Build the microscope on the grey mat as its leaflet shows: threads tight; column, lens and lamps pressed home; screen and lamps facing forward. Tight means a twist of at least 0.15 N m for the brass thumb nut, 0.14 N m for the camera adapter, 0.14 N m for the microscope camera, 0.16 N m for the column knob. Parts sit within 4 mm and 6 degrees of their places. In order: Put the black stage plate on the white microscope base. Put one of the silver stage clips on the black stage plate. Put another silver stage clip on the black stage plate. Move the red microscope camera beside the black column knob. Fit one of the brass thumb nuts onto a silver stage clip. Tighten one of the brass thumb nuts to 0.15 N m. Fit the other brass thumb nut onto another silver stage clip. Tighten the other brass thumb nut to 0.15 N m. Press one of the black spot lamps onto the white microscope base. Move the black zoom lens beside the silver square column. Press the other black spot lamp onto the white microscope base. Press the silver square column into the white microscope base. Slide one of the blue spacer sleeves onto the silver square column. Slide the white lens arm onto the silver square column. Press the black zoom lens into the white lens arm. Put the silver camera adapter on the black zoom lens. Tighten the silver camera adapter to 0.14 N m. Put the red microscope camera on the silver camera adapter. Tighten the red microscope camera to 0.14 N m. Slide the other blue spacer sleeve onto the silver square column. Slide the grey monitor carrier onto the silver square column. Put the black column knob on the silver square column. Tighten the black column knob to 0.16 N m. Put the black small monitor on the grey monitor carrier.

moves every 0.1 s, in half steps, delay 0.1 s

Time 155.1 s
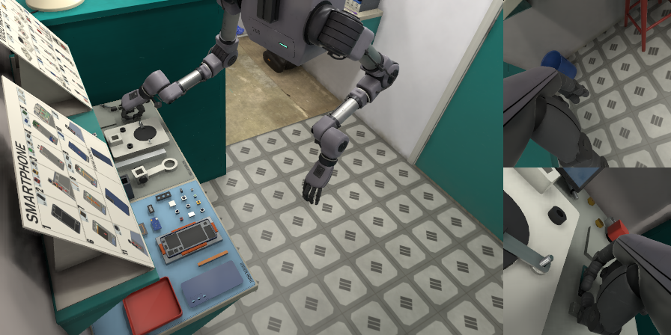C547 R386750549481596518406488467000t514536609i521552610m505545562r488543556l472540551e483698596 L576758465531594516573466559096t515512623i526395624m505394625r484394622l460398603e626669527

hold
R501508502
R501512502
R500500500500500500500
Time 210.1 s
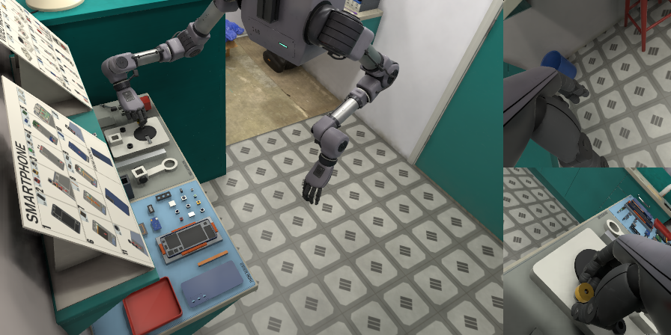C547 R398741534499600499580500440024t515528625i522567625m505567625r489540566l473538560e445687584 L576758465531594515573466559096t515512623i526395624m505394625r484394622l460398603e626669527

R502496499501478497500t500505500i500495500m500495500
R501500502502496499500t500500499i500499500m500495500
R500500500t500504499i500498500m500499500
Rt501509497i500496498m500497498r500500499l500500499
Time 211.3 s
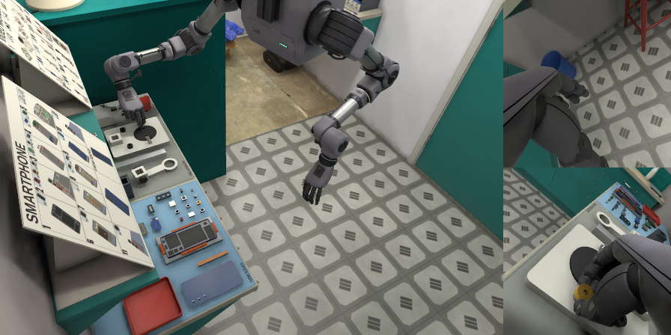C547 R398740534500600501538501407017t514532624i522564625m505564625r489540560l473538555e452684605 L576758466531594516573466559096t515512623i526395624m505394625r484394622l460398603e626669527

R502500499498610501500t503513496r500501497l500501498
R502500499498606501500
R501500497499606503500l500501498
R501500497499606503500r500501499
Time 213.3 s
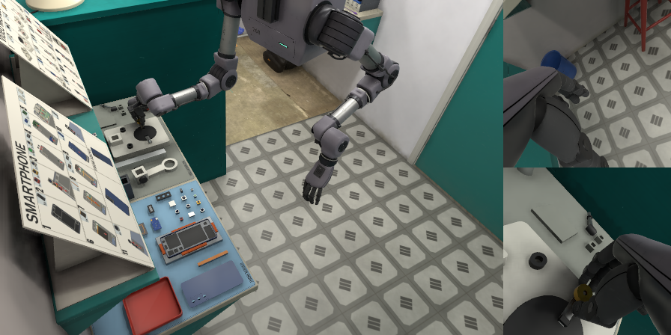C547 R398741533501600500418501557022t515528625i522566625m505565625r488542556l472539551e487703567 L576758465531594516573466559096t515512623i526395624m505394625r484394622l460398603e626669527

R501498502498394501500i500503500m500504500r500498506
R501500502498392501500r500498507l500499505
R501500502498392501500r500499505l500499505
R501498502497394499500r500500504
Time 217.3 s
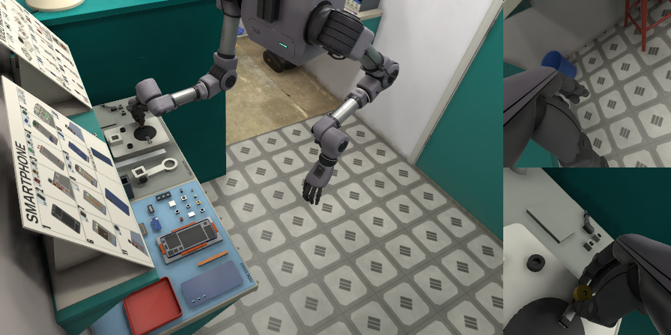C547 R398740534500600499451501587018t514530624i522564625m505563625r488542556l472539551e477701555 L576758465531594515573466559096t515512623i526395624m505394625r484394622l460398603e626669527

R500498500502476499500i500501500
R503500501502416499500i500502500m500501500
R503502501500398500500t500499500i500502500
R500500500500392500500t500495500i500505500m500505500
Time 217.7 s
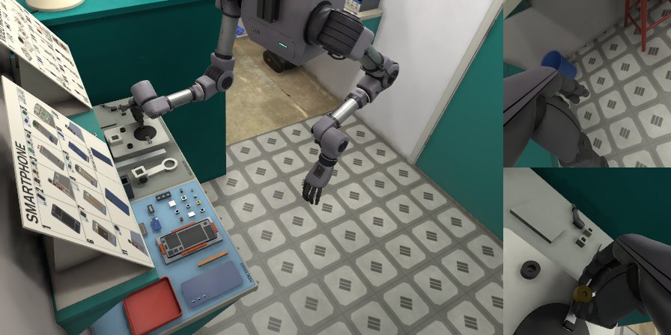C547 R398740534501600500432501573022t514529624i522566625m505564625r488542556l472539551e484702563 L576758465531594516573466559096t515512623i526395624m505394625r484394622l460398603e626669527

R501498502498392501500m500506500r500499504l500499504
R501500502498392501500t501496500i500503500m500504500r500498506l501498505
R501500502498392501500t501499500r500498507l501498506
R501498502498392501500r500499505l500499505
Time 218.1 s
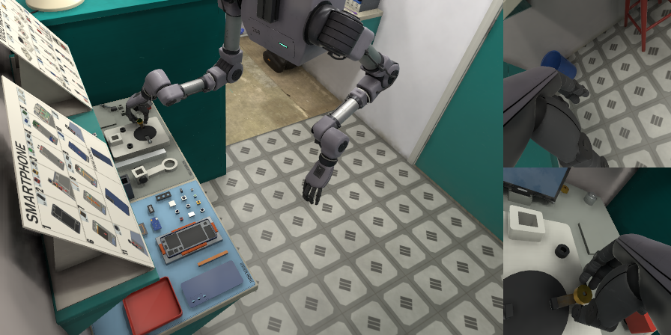C547 R398741534501600501400501501031t515524624i523570625m505570625r489540561l473538555e488701585 L576758465531594516573466559096t515512623i526395624m505394625r484394622l460398603e626669526

R501498502497394499500r500500504
R500500500497392499500
R498500501497394499500
R499500503497396499500
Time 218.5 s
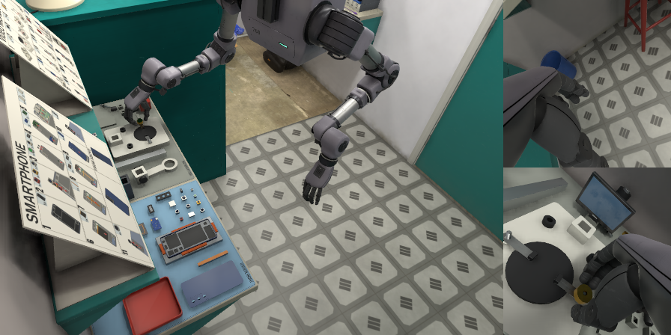C547 R398741534500600501430501428031t515524624i523570625m505569625r489540566l473537559e473691607 L576758466531594516573466559096t515512623i526395624m505394625r484394622l460398603e626669526

R499498503498394497500
R498498501498394497500
R497496499498394497500
R497498499499394498500
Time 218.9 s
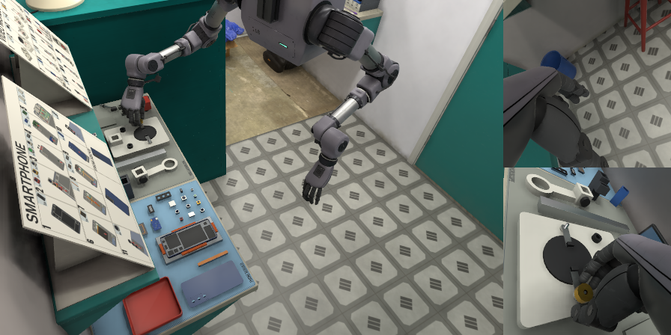C547 R398741534499600501503501400031t515524624i523570625m505569625r489540566l473537559e455683608 L576758466531594516573466559096t515512623i526395624m505394625r484394622l460398603e626669527

R497498499499394498500
R499498498498392497500t500504500i500497500m500497500
R499498498501392497500t500505500i500495500m500495500
R501498497501416497500t500505500m500495500
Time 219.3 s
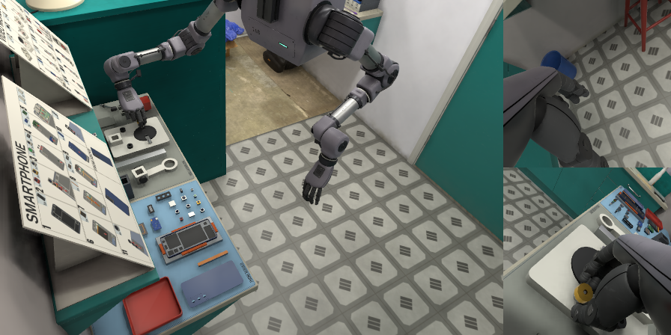C547 R398741534499600499573500432028t515526624i522569625m505568625r489540566l473537559e445687587 L576758466531594515573466559096t515512623i526395624m505394625r484394622l460398603e626669527

R502496496502458496500t500504500i500495500m500495500
Rt500504500i500495500m500495500
Rt500499500i500497500m500495500
Rt500503499i500498499m500498499
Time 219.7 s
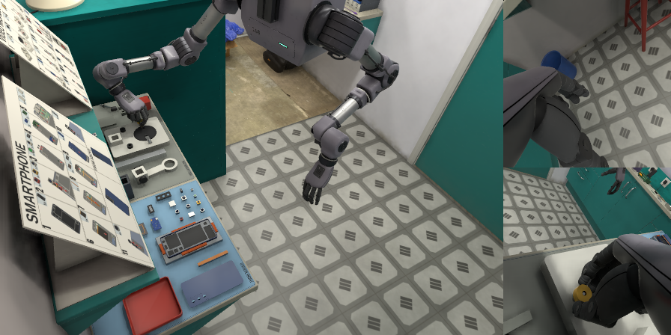C547 R398740534500600500589499455020t515529625i522564626m505563626r489540566l473537559e444687580 L576758465531594515573466559096t515512623i526395624m505394625r484394622l460398603e626669527

R499500503500524500500t501509497i500496498m500497498r500500498l500500499
R499502503501564502500t501514496i500495498m500496497r500500497l500500497
R500500504501592502500
R501500502500602500500i499493498m500494498r500500497
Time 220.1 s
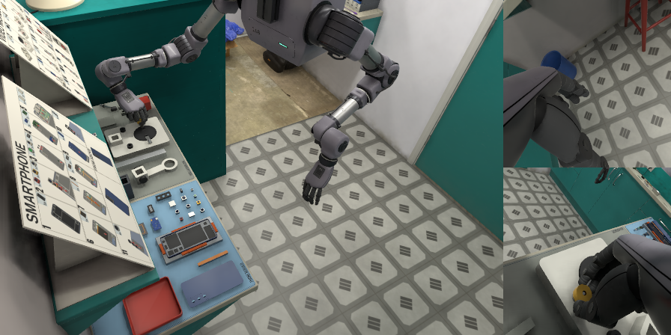C547 R398740534500600501572501430018t514531624i522564625m505563625r489540564l473537557e447686593 L576758465531594516573466559096t515512623i526395624m505394625r484394622l460398603e626669527

R501500502497604499500r500500497l500500498
R503500501497604499500l500500498
R503500501498602501500t503511497r500500497l500500498
R502500499498602501500l500501498
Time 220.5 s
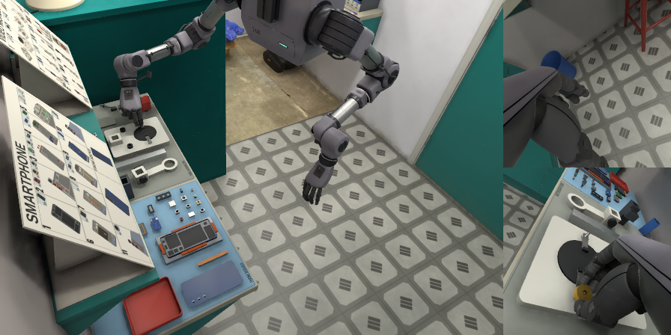C547 R398740534501600501502501400018t514531624i522564625m505563625r489540561l473537555e458683611 L576758465531594516573466559096t515512623i526395624m505394625r484394622l460398603e626669527

R502500499498602501500
R502500499499602503500r500501498l500501498
R501500497501600502500
R501500497501604502500
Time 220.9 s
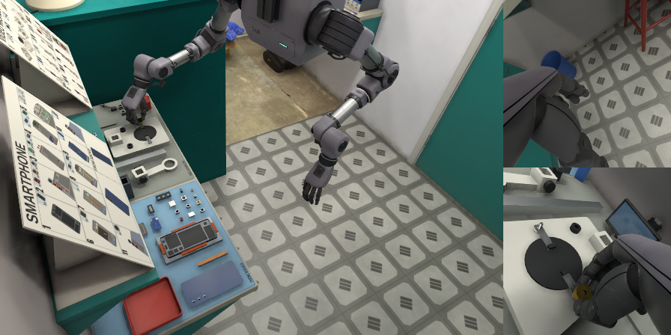C547 R398740534501600500433500426018t515531624i522564625m505562625r488541558l473538553e476693605 L576758466531594515573466559096t515512623i526395624m505394625r484394622l460398603e626669527

R501500497501604502500r500501499l500501499
R501500497501602502500
R499500498503604501500t501506499i500497499m500497499
R499500498503604501500t500501500i500501500m500500501r500499501l500499501
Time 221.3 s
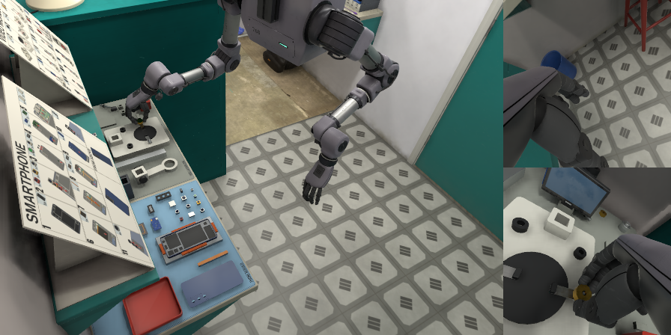C547 R398740534501600499400501495018t515531624i522564625m505562625r488542557l472539551e488702582 L576758465531594515573466559096t515512623i526395624m505394625r484394622l460398603e626669527

R501498497503564501500t500499500m500501500
R501498497503498501500i500501500
R500500500503450501500t501505499i500498500m500496498r500499508l500499507
R501502502500436500500t501509498i500496499m500493498r500500506l500500505
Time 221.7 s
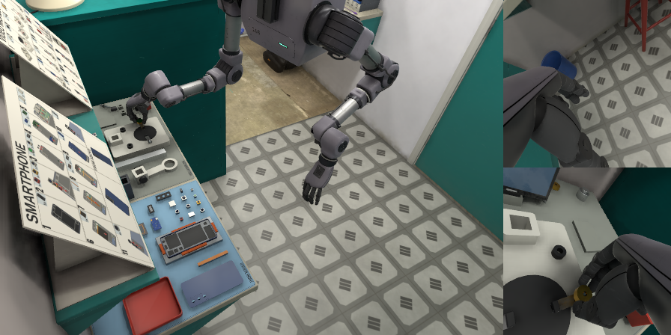C547 R398740534500600500402500520021t515529624i522565625m505564626r488541558l473538553e489703577 L576758465531594515573466559096t515512623i526395624m505394625r484394622l460398603e626669527

R500500500498450501500i500497499m500495498r500501501l500501501
R500500500498476501500t500509498i500496499m500495498r500500497l500500498
Rt499510497m500495498r500500497l500500498
Rm500494498r500501497l500500498
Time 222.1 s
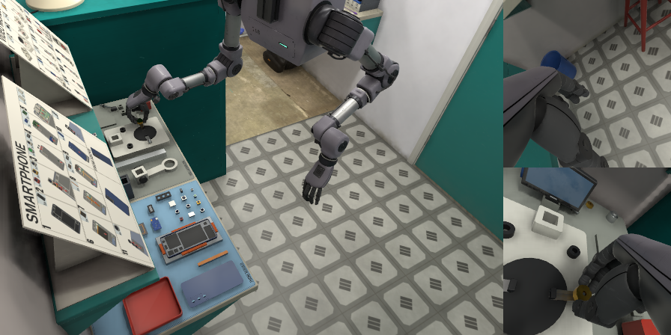C547 R398740534500600500400500491018t516530624i522564625m505562625r489541560l473538555e488701585 L576758465531594516573466559096t515512623i526395624m505394625r484394622l460398603e626669527

R500500500500500500500t500510497r500501497
R500500500500520500500t501517495i499493498m500491496l500501498
R500500500500558500500t502526490i499488496m500486494r500501498l500501498
R499500498502584499500t503527490i499487496
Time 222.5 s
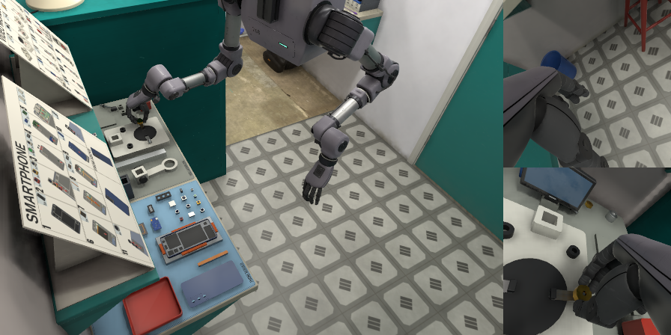C547 R398740534500600499400500502017t515531624i522564625m505562625r488542557l473539553e489702579 L576758466531594515573466559096t515512623i526395624m505394625r484394622l460398603e626669527

R499500498502592499500t503529489m500485494l500501498
R497500499500572500500t504529488i499487495m500485493
R500500500500536500500
Rr500500499
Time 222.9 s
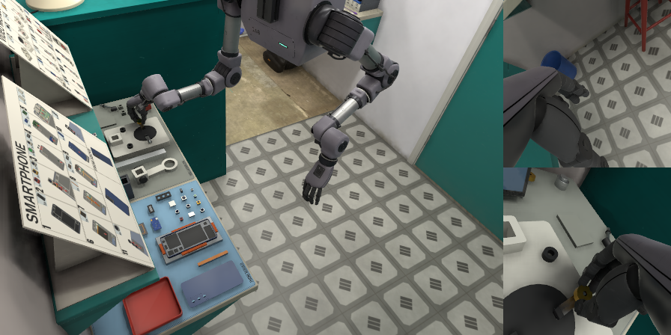C547 R398740533500600499417500556016t513532624i522563625m505562625r488543556l472540551e486703566 L576758465531594515573466559096t515512623i526395624m505394625r484394622l460398603e626669527

hold
hold
R498500501502538499500
R498500501502578499500
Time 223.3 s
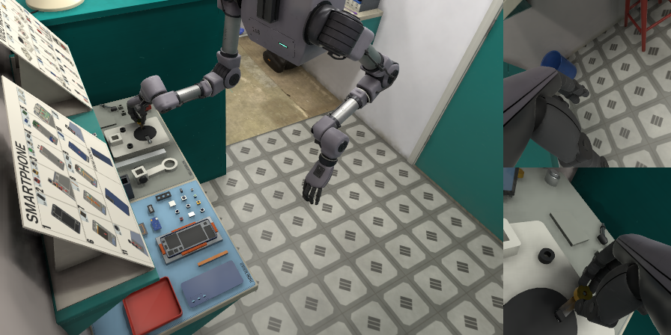C547 R398740534500600499425501566016t514532624i522563624m505562625r488543556l472540551e484702563 L576758466531594516573466559096t515512623i526395624m505394625r484394622l460398603e626669527

R497500499500592500500
R498500501500588500500
R498498501502554499500
R500498500502518499500t507529488m500484493
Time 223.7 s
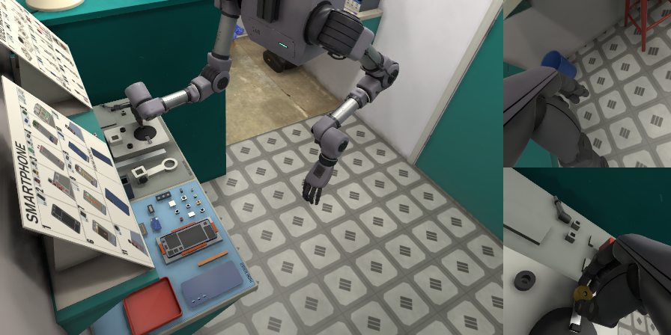C547 R398740533500600500473500596016t512532624i522563624m505563625r488543556l472540551e474699553 L576758465531594515573466559096t515512623i526395624m505394625r484394622l460398603e626669527

hold
hold
Rt505522492i499490497m500488495
R500500500500498500500t501508498i500497499m500496498
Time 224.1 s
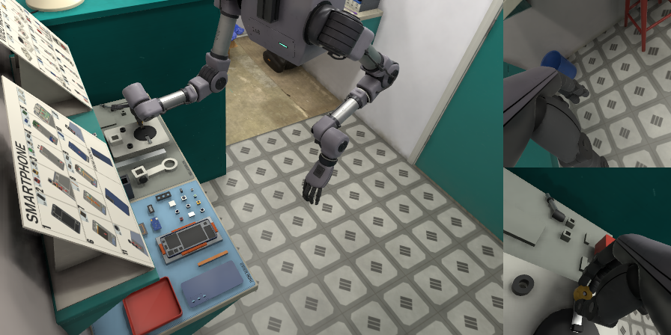C547 R398740533500600500474500596016t514532624i522563624m505562625r488543556l472540551e473699553 L576758465531594515573466559096t515512623i526395624m505394625r484394622l460398603e626669527

R500500500500496500500t499500500i500501500m500501500
R500500500500496500500t499499500
R500500500500494500500m500501500
R501500502500486500500t500500499i500501500
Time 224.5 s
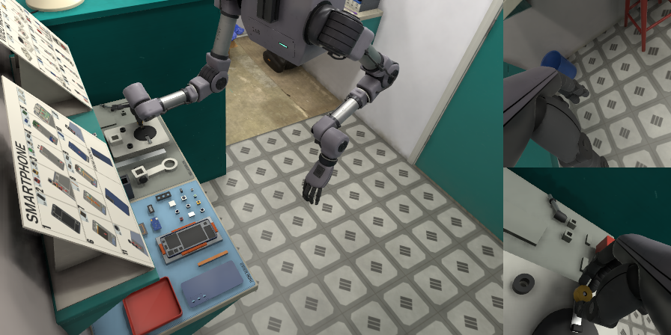C547 R398740533500600500470500595020t513529624i522565625m505564626r488543556l472540551e474700553 L576758465531594515573466559096t515512623i526395624m505394625r484394622l460398603e626669527

R501500502500456500500t500498500i500503500m500503500
R500502500500424500500t501494499i501507500m500506499r500499503l500499502
R503502501500408500500t502493500m500506499r500499505l501498505
R503500501498404501500t502496500i500503501m500503500r500499506l501498506
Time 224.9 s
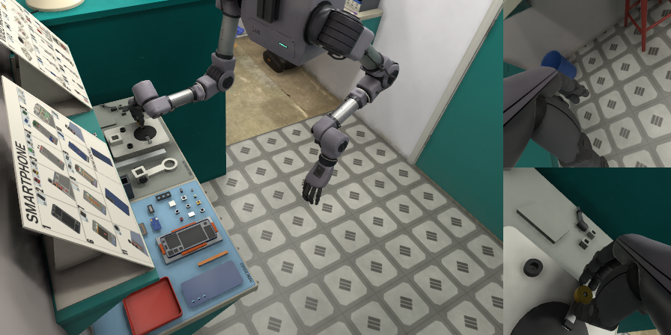C547 R398740533501600500429500571031t514525624i523570625m505569625r488542558l473539553e483702561 L576758465531594516573466559096t515512623i526395624m505394625r484394622l460398603e626669527

R501498502498402501500r500499506l500499505
R501500502498404501500t501501501i500498501r500499505l500500504
R501500502498404501500r500499504
R501498502498406501500i500499500
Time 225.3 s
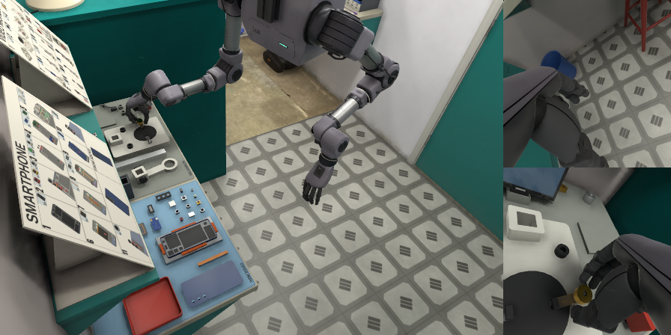C547 R398740534501600500400501507032t515523625i523570626m505570625r489540565l473538559e489702580 L576758465531594516573466559096t515512623i526395624m505394625r484394622l460398603e626669527

R500498500498404501500
R499500503497404499500t500502500i500496500m500498500
R499500503497404499500t500506500i499494500m500495500
R500498500497412499500i499494500m500495500
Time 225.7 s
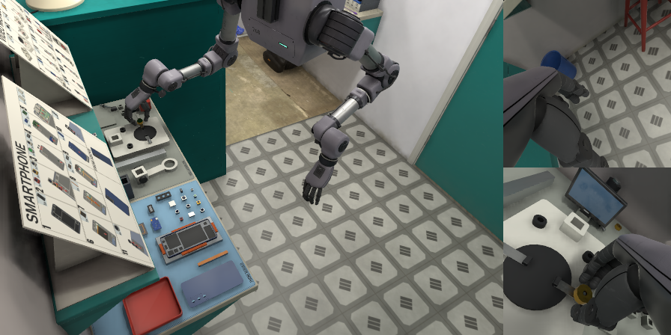C547 R398741534500600501421500438027t515526625i522567626m505568625r489540566l473538559e479695602 L576758465531594516573466559096t515512623i526395624m505394625r484394622l460398603e626669526

R500498500497448499500t500506500i499493500m500495500
Rt500505500i500499500m500495500
Rt500500499i500499499m500495500
R500500500499502498500t500500499i500500499m500497500
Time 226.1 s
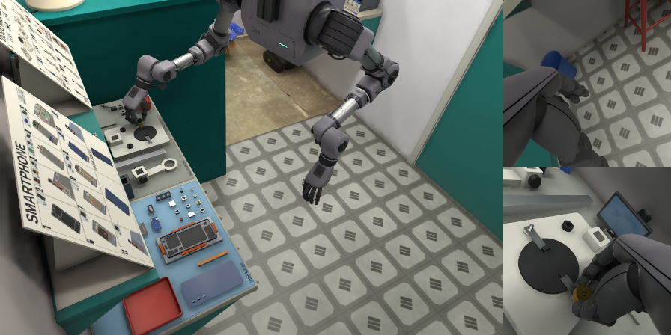C547 R398740534500600500437500422020t515529625i522565626m505563626r489540566l473538559e473691608 L576758465531594516573466559096t515512623i526395624m505394625r484394622l460398603e626669527

R500500500499504498500t501513496i499489497m500495497r500500499l500500499
R500500500500504500500t502523493i499485496m500491496r500500497l500500497
Rt502525492i499485496m500491495
Rm500491496r500500497
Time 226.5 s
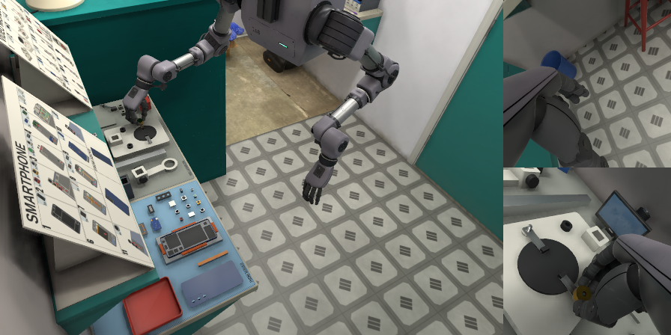C547 R398740534500600500435500424017t515531624i522562626m505562625r489540563l473538557e473691608 L576758465531594515573466559096t515512623i526395624m505394625r484394622l460398603e626669527

Rt503523492r500500497l500500498
R500500500t503524492m500490496l500500498
R500500500500508500500t503525491i499485495r500500497l500500498
R500500500500546500500r500501497l500501498
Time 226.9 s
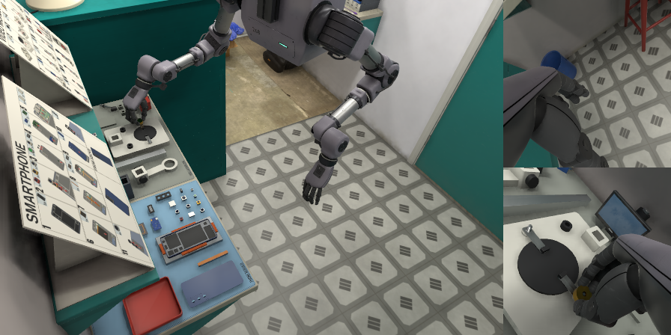C547 R398740534500600500434500425017t514531624i522562626m505562625r489540560l473538555e474692607 L576758465531594515573466559096t515512623i526395624m505394625r484394622l460398603e626669527

R500500500502578499500t504526490m500489495l500501498
R500500500500558500500t505527490i499484495r500501498l500501498
R498500501501522502500t508530488i499483494m500486493r500501498l500501498
R499500503t510532487i499483494m500485493
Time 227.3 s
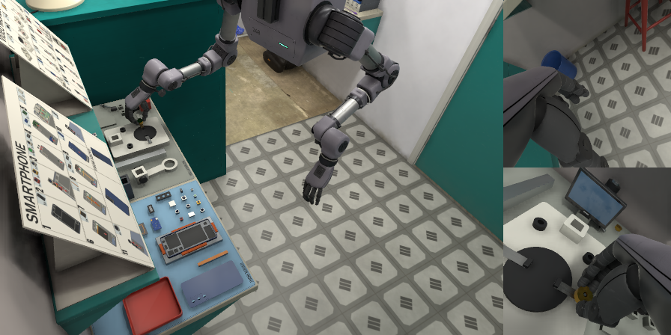C547 R399740533500600499410500456016t511531624i522562626m505563625r488542557l472539552e483698597 L576758465531594515573466559096t515512623i526395624m505394625r484394622l460398603e626669527

Rr500501499l500501499
R499500503502504499500r500501499
R499500503502532499500
R498500501500558500500
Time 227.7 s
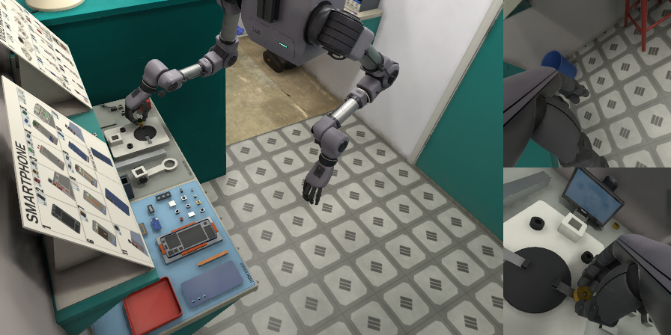C547 R398740534500600500406500465016t513531624i522562626m505562625r488543556l472540551e484699594 L576758465531594515573466559096t515512623i526395624m505394625r484394622l460398603e626669527

R500500500500544500500
R501500502503518501500
Rt511532486
R499500503500502500500
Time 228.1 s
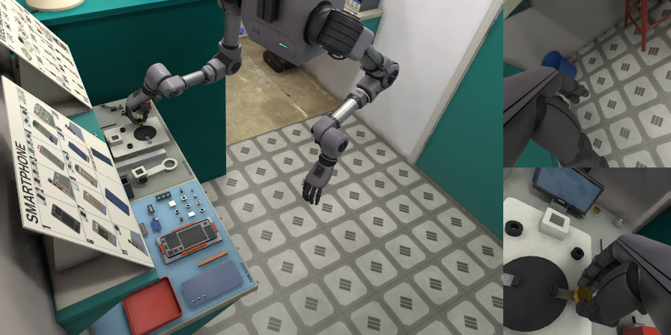C547 R398740533500600500401500484016t511531624i522562626m505563625r488543556l472540551e487701587 L576758465531594515573466559096t515512623i526395624m505394625r484394622l460398603e626669527

hold
Rt512532486i498482493
R499500503502502499500
R499502503502514499500
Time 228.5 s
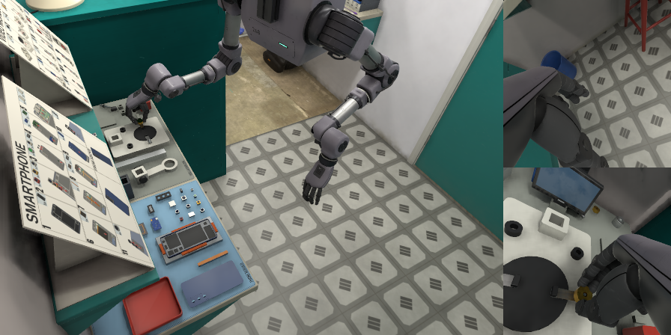C547 R398740533500600500401500484016t513531624i522562626m505563625r488543556l472540551e487701587 L576758465531594515573466559096t515512623i526395624m505394625r484394622l460398603e626669527

R501502502500524500500
R501502502500520500500
hold
hold
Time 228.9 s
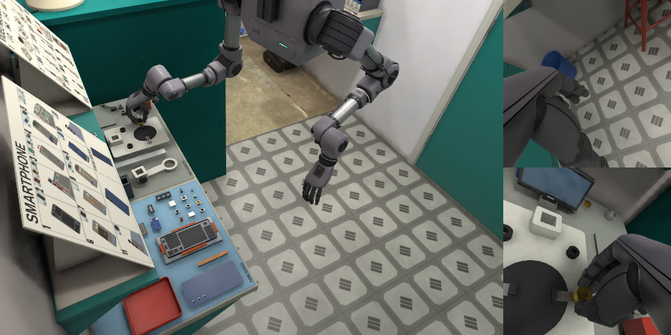C547 R398740533500600499400500496016t513531624i522562626m505562625r488543556l472540551e488702584 L576758465531594515573466559096t515512623i526395624m505394625r484394622l460398603e626669527

R500500500t509525491i499486495m500489495
R499498498500500500500t503509498i500495499m500496499
Rt500499500i500501500m500501500
hold
Rt501500500i500501500
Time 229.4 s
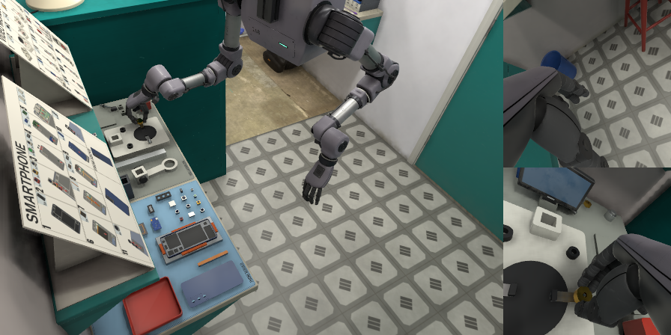C547 R398740533500600499400500495020t512528625i522563626m505564626r488543556l472540551e488702583 L576758465531594515573466559096t515512623i526395624m505394625r484394622l460398603e626669527

Rt501500500i500501500m500501500
R498496501t501498500i500503500m500503500
R500492500t502495499i501508499m500507499r500499503l500499502
R500482500t503491499i501510499m500509500r500499505l501498505
R500474500t502493500m500508500r500499505l501498506
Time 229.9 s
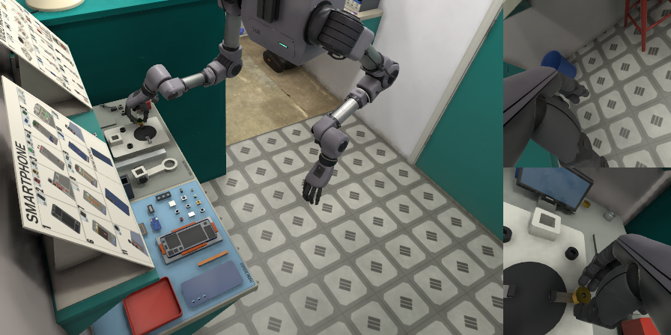C547 R398739533500600499400500496029t513525624i522568626m505569625r488542557l472540552e488702583 L576758465531594515573466559096t515512623i526395624m505394625r484394622l460398603e626669527

R498466501t501496500i500504500m500504500r500499505l500499505
R498464501m500501500r500499505l500499504
R500476500m500499500r500499504
Ri500499500r500499503
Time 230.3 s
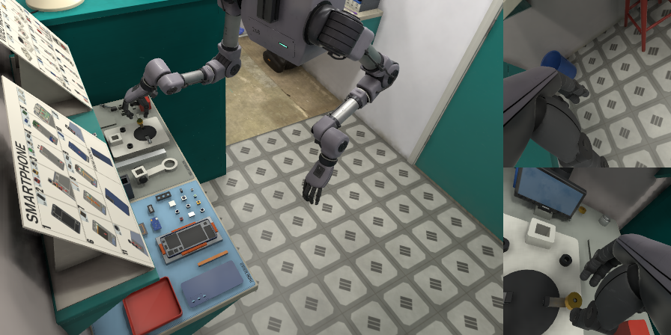C547 R398732533500600499400500496040t515520624i523574626m505574625r489541564l473538559e486701584 L576758465531594516573466559096t515512623i526395624m505394625r484394622l460398603e626669527

hold
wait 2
Rt500497501i500505501m500496498
Rt500487502i501515502m500483487
Rt500478501i502521501m500471467
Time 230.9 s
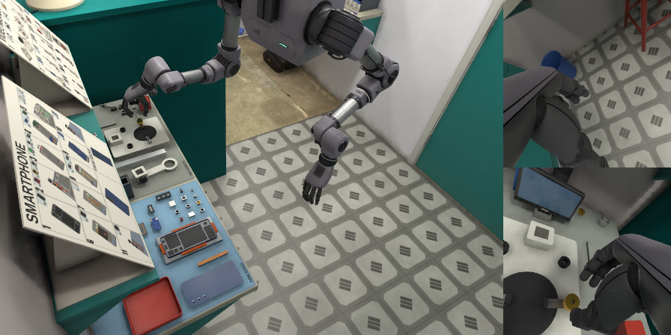C547 R398732533500600499400500496041t515518625i523576626m505571624r489540566l473537559e486701584 L576758465531594515573466559096t515512623i526395624m505394625r484394622l460398603e626669527

Rt500474498i502525498m500476458
Rt501480497i502518497m500488464
hold
Rt500495499m500500492
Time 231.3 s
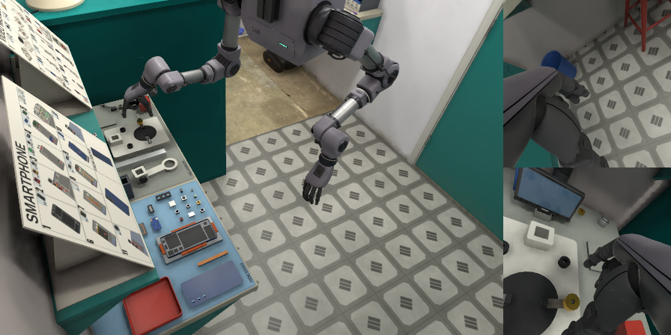C547 R398732533500600499400500496068t515491624i526604625m505544579r489540566l473537559e486701584 L576758465531594515573466559096t515512623i526395624m505394625r484394622l460398603e626669527

hold
B501501500
B507505500
B519514500
